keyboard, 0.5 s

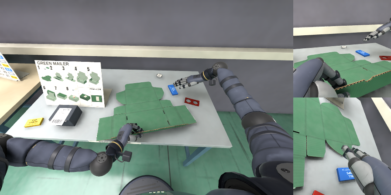R 285 528 533, 0 100 0, -91 1 42, 30, tips 56 104 74, 27 144 97, 4 154 102, -18 145 97, -39 120 89. L -29 528 240, 62 72 31, 8 34 -94, 0, tips 15 -38 124, 21 -51 125, 5 -51 124, -13 -49 121, -27 -48 109. Base. Head -10 48. Camera 623, 0 74 67, 100 0 0

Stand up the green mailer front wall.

R> a10 f26 w13 i1 q2 j2 x1 index 0 -1 1 L> a1 r5 s4 i6
